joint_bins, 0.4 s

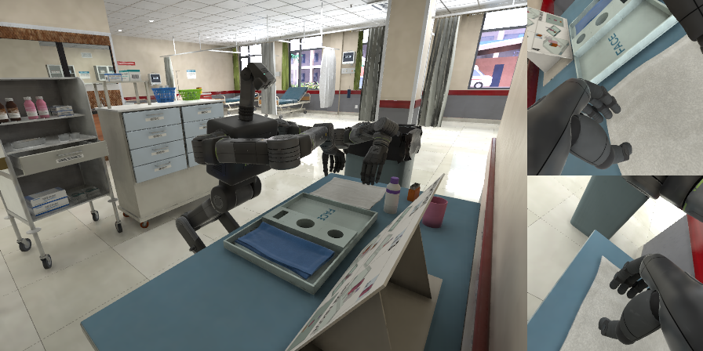R joints 105 -2 -88 96 88 -55 11, 344 220 75, 0 0 -100, 1 100 0, 43, tips 15 18 124, 21 76 125, 4 76 125, -12 77 122, -28 79 109. L joints 82 49 -55 87 107 -88 -52, 516 220 75, 0 0 -100, 0 100 0, 44, tips 15 -17 124, 21 -76 125, 4 -76 125, -13 -77 122, -28 -79 109. Torso joints 180. Base. Camera 834 -821 465, -60 72 -34, 77 63 -3

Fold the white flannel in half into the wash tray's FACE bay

113 128 115 127 112 138 128 116 128 128 128 128 128 128 128 128 128 128 128 128 128 128 128 118 115 124 103 118 135 107 117 128 128 128 128 128 128 128 128 128 128 128 128 128 128 128 128 128 128 128
